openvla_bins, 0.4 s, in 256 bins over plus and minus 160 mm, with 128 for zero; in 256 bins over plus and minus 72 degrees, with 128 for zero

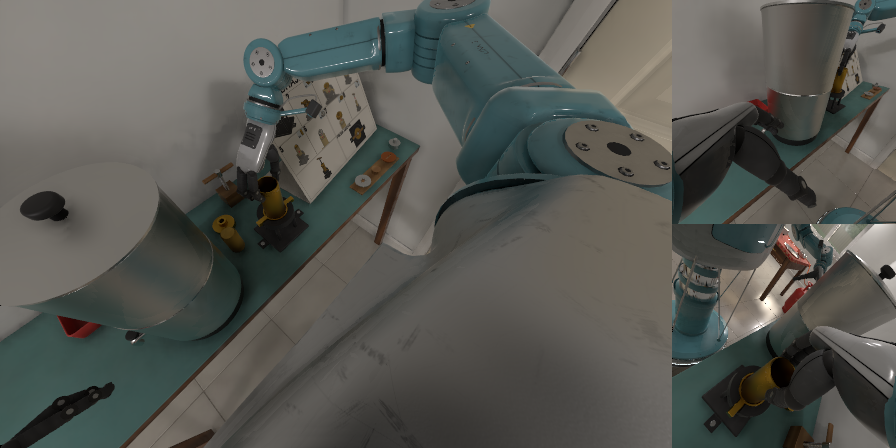R -150 -81 518, 0 53 85, -49 74 -46, 41, tips 14 19 124, 22 76 125, 3 74 125. L -307 285 314, 58 12 81, 50 73 -46, 96, tips 15 12 123, 21 -106 124, 4 -106 125. Base. Camera 569, 0 -53 -85

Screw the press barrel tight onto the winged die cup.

128 128 129 128 164 184 71 128 126 130 128 130 129 128 129 128 128 128 128 128 128 128 255 128 128 128 128 128 128 128 128 128 128 128 128
